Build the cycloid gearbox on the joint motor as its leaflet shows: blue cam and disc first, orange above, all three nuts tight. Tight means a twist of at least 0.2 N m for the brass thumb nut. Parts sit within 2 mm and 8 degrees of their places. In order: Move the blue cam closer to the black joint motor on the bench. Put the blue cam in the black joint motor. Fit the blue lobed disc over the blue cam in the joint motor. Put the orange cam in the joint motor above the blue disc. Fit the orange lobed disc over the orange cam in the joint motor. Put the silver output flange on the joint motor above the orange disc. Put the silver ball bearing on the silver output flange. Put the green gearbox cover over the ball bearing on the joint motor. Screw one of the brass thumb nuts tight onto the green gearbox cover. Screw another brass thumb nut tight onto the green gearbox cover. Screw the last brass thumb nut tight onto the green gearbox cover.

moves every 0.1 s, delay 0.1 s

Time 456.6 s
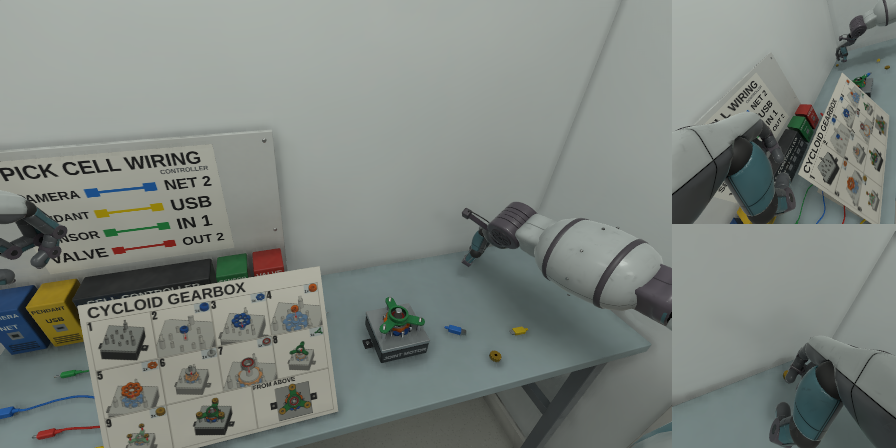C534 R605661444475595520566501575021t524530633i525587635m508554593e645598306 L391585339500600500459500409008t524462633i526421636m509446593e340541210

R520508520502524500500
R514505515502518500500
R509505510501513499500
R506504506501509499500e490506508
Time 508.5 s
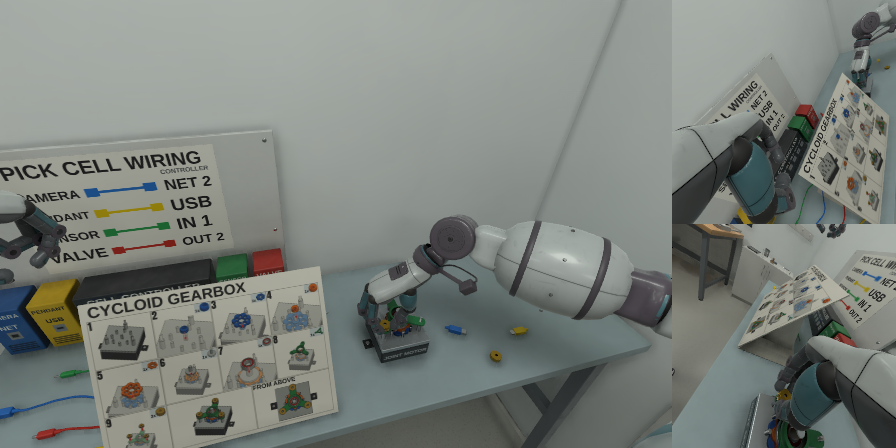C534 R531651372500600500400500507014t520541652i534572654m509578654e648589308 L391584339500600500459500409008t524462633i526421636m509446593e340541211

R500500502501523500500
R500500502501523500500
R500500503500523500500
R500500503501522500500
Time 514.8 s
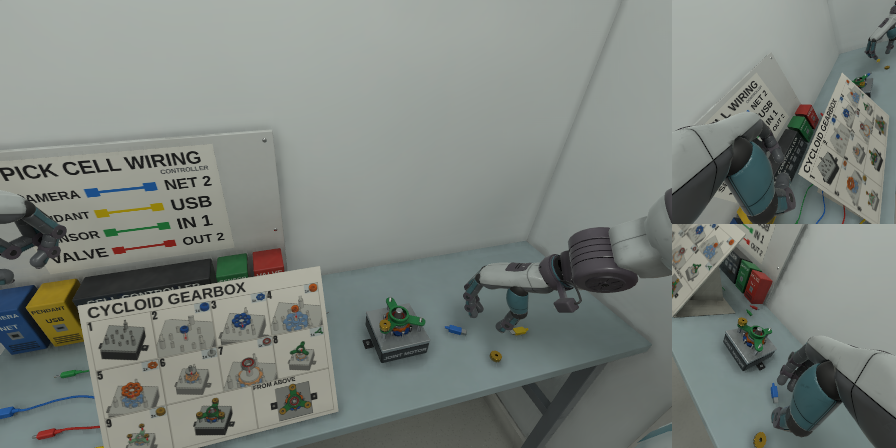C534 R592646371499600500436499577037t521529653i533586654m509586654e653504295 L391584339500600500459500409008t524462633i526421636m509446593e340541210

R517528498
R508523499
R502516499
R501511499
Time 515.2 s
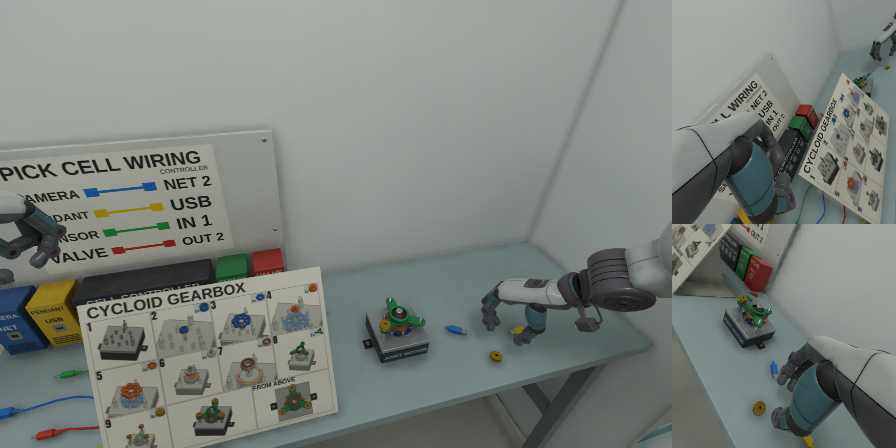C534 R598656371499600500436499577037t521529653i533586654m509586654e656513295 L391584339500600500459500409008t524462633i526421636m509446593e340541210

R499507500
hold
hold
hold
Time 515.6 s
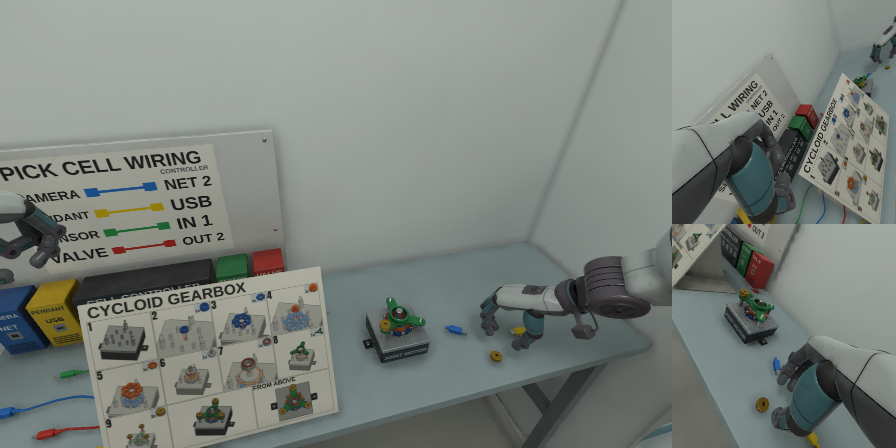C534 R598659371500600500436500577037t521529653i533586654m509586654e657516295 L391584339500600500459500409008t524462633i526421636m509446593e340541210

R498507494
R496514490
R495520489
R497520492
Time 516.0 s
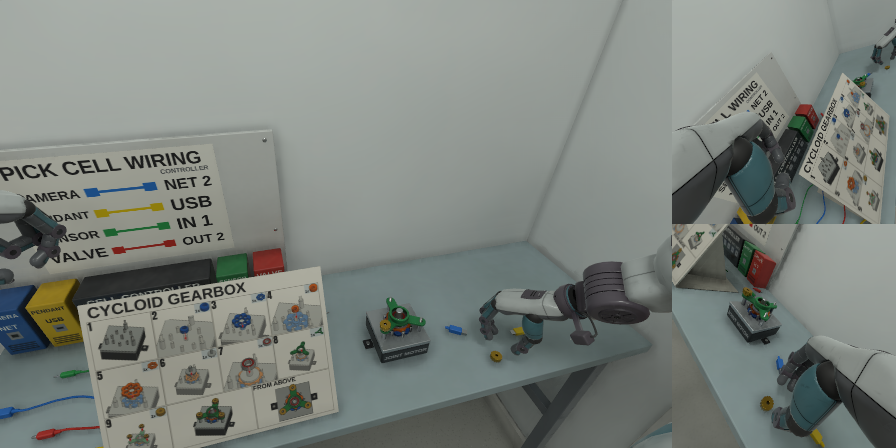C534 R597662368500600500436500577037t521529653i533586654m509586654e661523292 L391584339500600500459500409008t524462633i526421636m509446593e340541210

R498519494
R499515498
R499509500
R499506500
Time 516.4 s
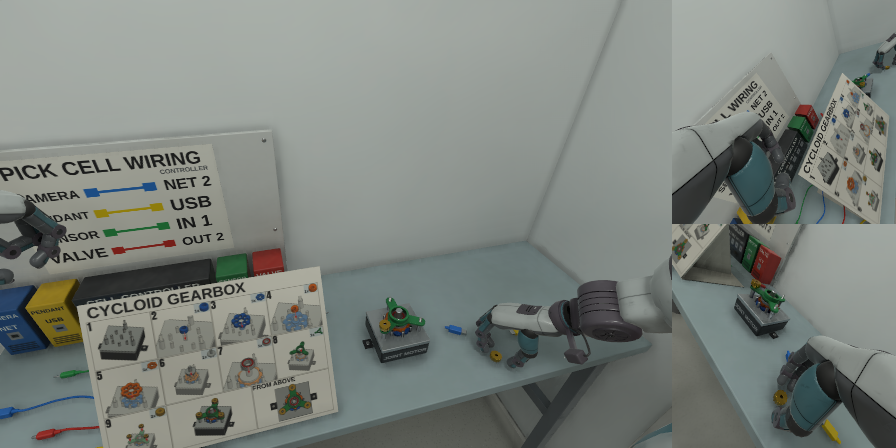C534 R596669366500600500436500577037t521529653i533586654m509586654e663530290 L391584339500600500459500409008t524462633i526421636m509446593e340541210

R500504500
R500504500
hold
hold
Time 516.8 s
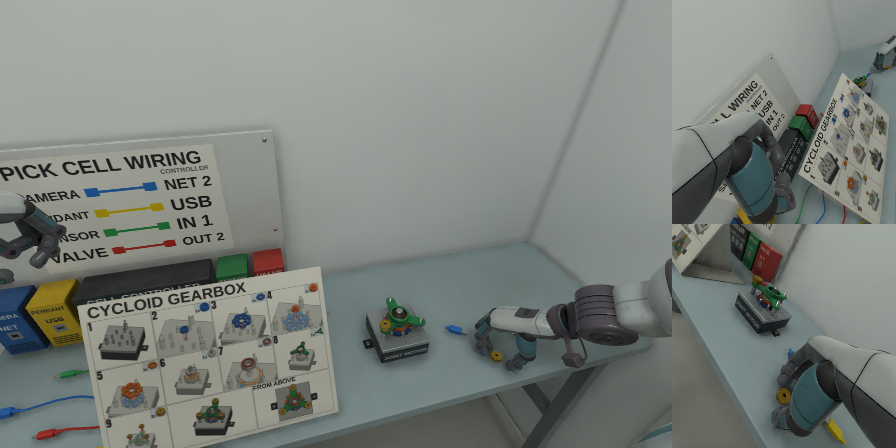C534 R596671366500600500436500577037t521529653i533586654m509586654e664532290 L391584339500600500459500409008t524462633i526421636m509446593e340541210

hold
hold
Rt500505500i500498500m500497500
Rt500508500i500495500m500493500
Rt500511500i500492500m500490500
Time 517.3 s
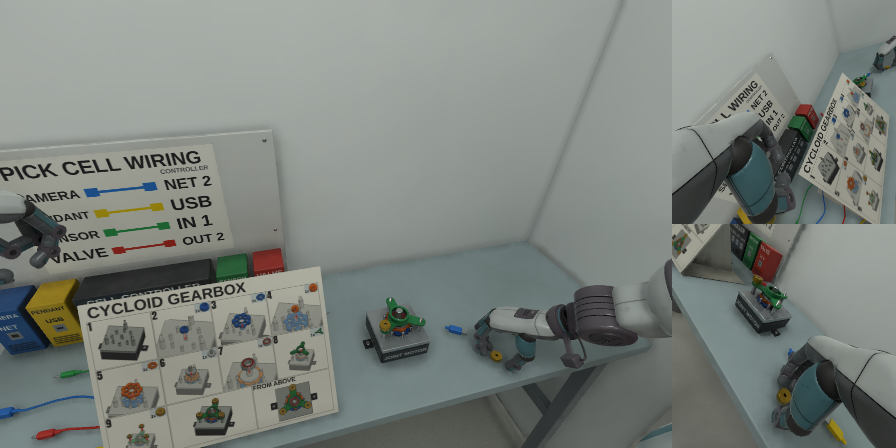C534 R596671366500600500436500577031t521533653i533584654m509584654e664532290 L391584339500600500459500409008t524462633i526421636m509446593e340541210

Rt500507500i500490500m500490500
Rt500504500i500494501m500495500
Rt500499500i500496501m500501500
Rt500503499i500501500m500498499
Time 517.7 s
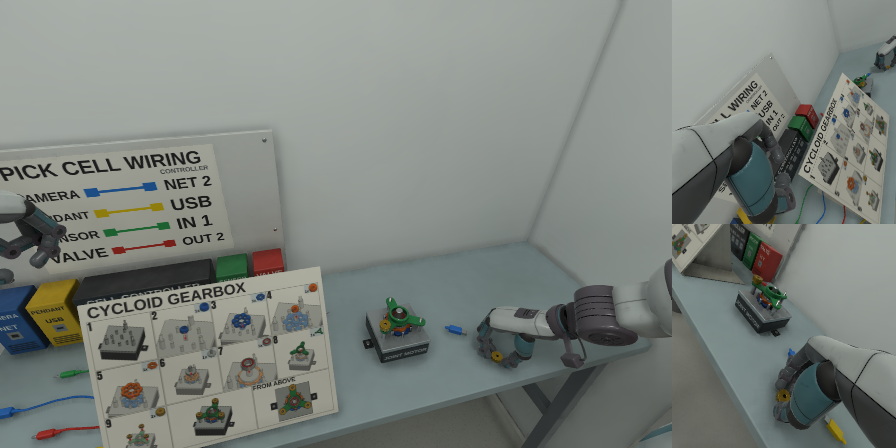C534 R596671366500600500436500577019t521538654i534576655m509577655e664532290 L391584339500600500459500409008t524462633i526421636m509446593e340541210

Rt501508498i500499499m500495498
Rt501512497i499497498m500493498
Rt501509498m500495499
Rt500508498m499495498
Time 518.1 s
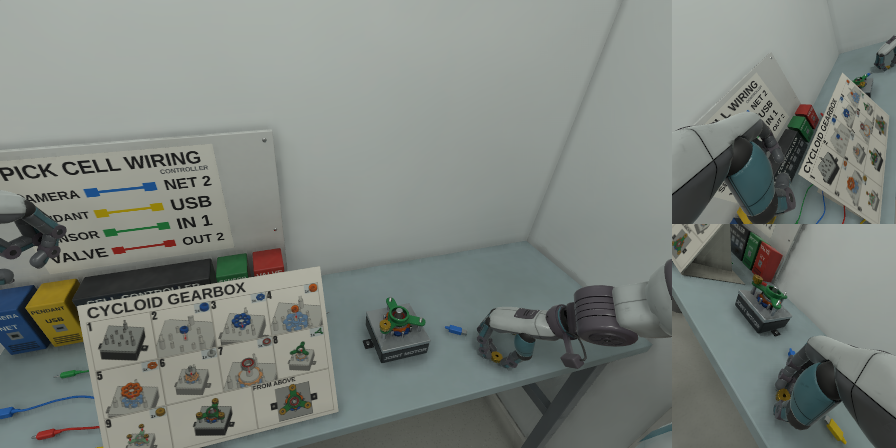C534 R596671366500600500436500577016t522540653i533576654m509577655e664532290 L391584339500600500459500409008t524462633i526421636m509446593e340541210

R499495501i500497499
R499486501
R500480501500498500500
R501482500500496500500
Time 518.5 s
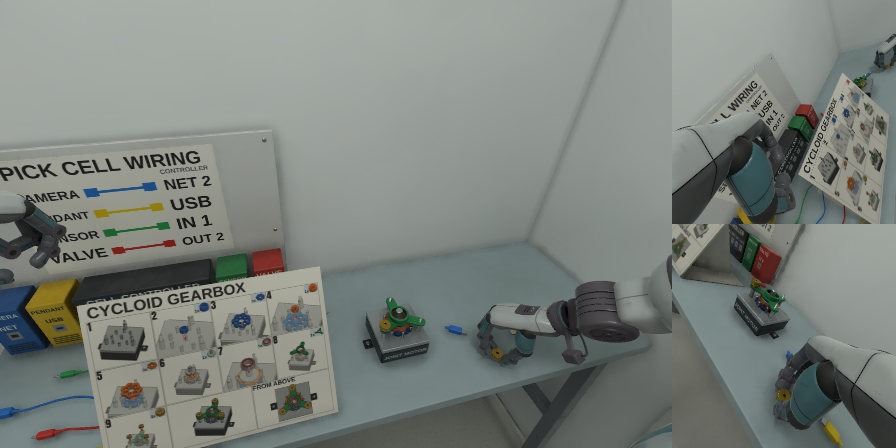C534 R596666367500600500435500576016t522540653i534576654m509576654e662527291 L391584339500600500459500409008t524462633i526421636m509446593e340541210

R500487500500495500500
R500489501500494500500
R500489500499494500500
R500488500499494500500
